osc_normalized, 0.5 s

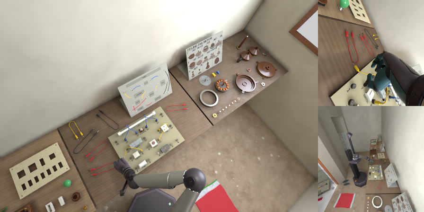R 488 108 101, 24 -15 -96, 73 68 8, 11, tips 18 28 106, 18 65 108, 6 44 74, -10 40 66, -22 39 59. Base. Camera 355 14 1323, 35 -20 -91, -31 -95 9

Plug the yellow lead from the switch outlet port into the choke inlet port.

[-0.006, 0.137, -0.112, 0.308, 0.185, -0.311, 0.77, 0.000, 0.000, 0.000, 0.000, 0.000, 0.000, 0.000, 0.000, 0.000, 0.000, 0.000, 0.000, 0.000, 0.000, 0.000, 0.000, 0.000, 0.000]
